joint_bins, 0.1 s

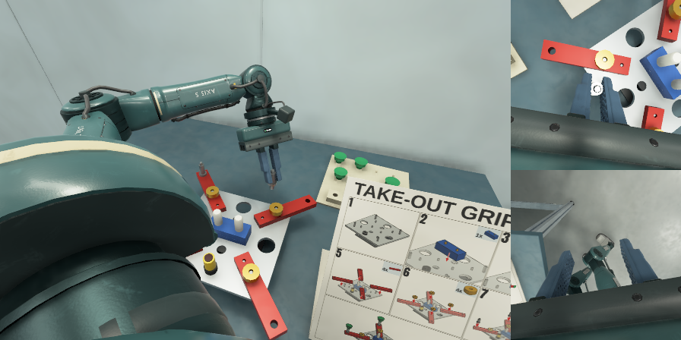R joints 98 97 -94 124 -89 93 -110, 310 -421 167, 0 0 -100, -68 -73 0, 60. L joints 47 76 -46 95 -69 93 -89, 390 367 143, -13 -48 -87, -96 28 -1, 13. Torso joints 404. Base. Head 50 40. Camera 84 65 522, 49 59 -64, 76 -64 0

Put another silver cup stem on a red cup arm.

128 128 128 128 128 128 128 140 118 147 126 140 138 122 110 1 128 128 128 128 128 128
